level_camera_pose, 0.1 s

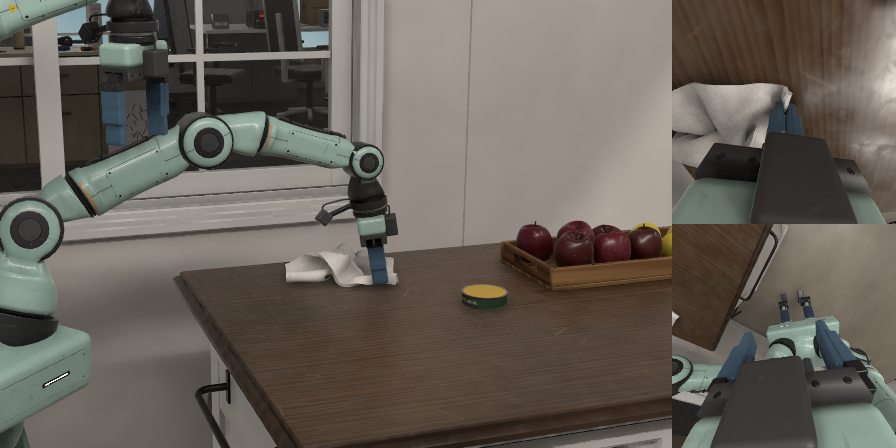R -274 250 1486, 0 100 0, -44 0 -90, 86. L 86 599 1938, 16 99 0, -3 0 -100, 5. Camera 617, 0 25 97, 100 -1 0
R431563621500600500456500410086 L521650735516599500497500400005

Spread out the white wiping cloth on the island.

R433566624506600500463502407050 L520641732516599499494500400000
